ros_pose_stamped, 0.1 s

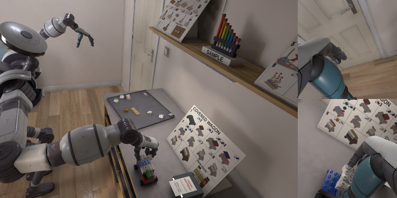R 626 -766 122, 0 0 -100, 99 -15 0, 37, tips 23 20 153, 22 97 155, 8 56 79. L 599 481 330, 0 0 -100, -98 -18 0, 119, tips 21 14 152, 30 -130 154, 6 -130 154. Camera 269 -1279 866, 46 71 -53, 87 -47 11
right_pose: {position: {x: 0.6260, y: -0.7660, z: 0.1221}, orientation: {x: -0.760, y: -0.650, z: -0.001, w: 0.001}}
right_gripper: {position: 0.0366}
right_thumb: {thumb_x: 0.0228, thumb_y: 0.0195, thumb_z: 0.1532}
right_index: {index_x: 0.0219, index_y: 0.0968, index_z: 0.1547}
right_middle: {middle_x: 0.0084, middle_y: 0.0562, middle_z: 0.0787}
left_pose: {position: {x: 0.5992, y: 0.4808, z: 0.3298}, orientation: {x: -0.767, y: 0.642, z: 0.000, w: 0.000}}
left_gripper: {position: 0.1190}
left_thumb: {thumb_x: 0.0214, thumb_y: 0.0135, thumb_z: 0.1519}
left_index: {index_x: 0.0299, index_y: -0.1296, index_z: 0.1536}
left_middle: {middle_x: 0.0058, middle_y: -0.1302, middle_z: 0.1545}

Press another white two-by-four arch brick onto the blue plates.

right_pose: {position: {x: 0.6235, y: -0.7707, z: 0.1011}, orientation: {x: -0.756, y: -0.654, z: -0.002, w: 0.001}}
right_gripper: {position: 0.0216}
right_thumb: {thumb_x: 0.0251, thumb_y: 0.0485, thumb_z: 0.1472}
right_index: {index_x: 0.0256, index_y: 0.0678, index_z: 0.1488}
right_middle: {middle_x: 0.0085, middle_y: 0.0563, middle_z: 0.0788}
left_pose: {position: {x: 0.5996, y: 0.4810, z: 0.3293}, orientation: {x: -0.767, y: 0.642, z: 0.000, w: 0.000}}
